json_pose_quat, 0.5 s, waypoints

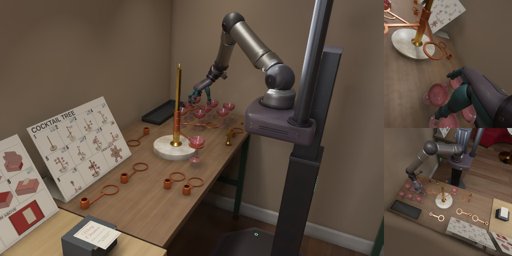R 510 -288 156, -1 0 -100, 70 71 0, 93, tips 15 -8 124, 23 99 127, 6 102 126, -10 40 66, -22 39 59. Base. Camera -151 1326 775, 37 -84 -41, -90 -42 6
{"arm": {"position": [0.510, -0.288, 0.156], "rotation": [0.004, -0.380, -0.925, 0.001], "gripper": 0.093, "thumb": [0.015, -0.008, 0.124], "index": [0.023, 0.099, 0.127], "middle": [0.006, 0.102, 0.126], "ring": [-0.010, 0.040, 0.066], "little": [-0.022, 0.039, 0.059]}, "base": [0.000, 0.000, 0.000]}

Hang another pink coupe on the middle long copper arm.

{"arm": {"position": [0.516, -0.290, 0.099], "rotation": [0.001, -0.381, -0.924, 0.002], "index": [0.024, 0.102, 0.125], "middle": [0.006, 0.101, 0.126], "ring": [-0.010, 0.040, 0.065], "little": [-0.021, 0.039, 0.059]}}
